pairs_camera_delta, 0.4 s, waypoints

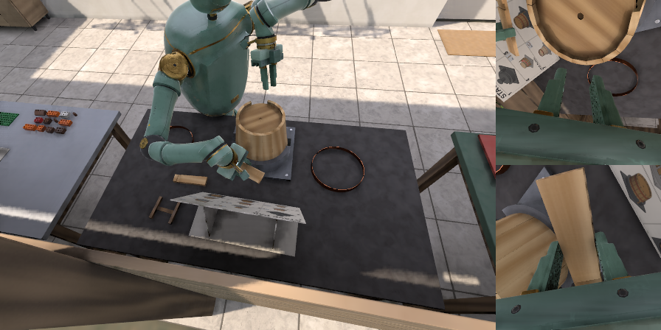R -12 14 872, 40 26 88, -49 87 -3, 40. L 77 -287 847, 13 82 56, 72 -47 51, 30. Base. Camera 943, -6 -52 -85

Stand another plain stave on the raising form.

R: position x=+34 y=-49 z=-79 rotation rx=+13.5 ry=+14.9 rz=+11.9 grip=-10 | L: position x=-4 y=-3 z=-80 rotation rx=-16.0 ry=+5.7 rz=+4.8 grip=-1 | base forward=+0 left=+0 turn_left=+0.0
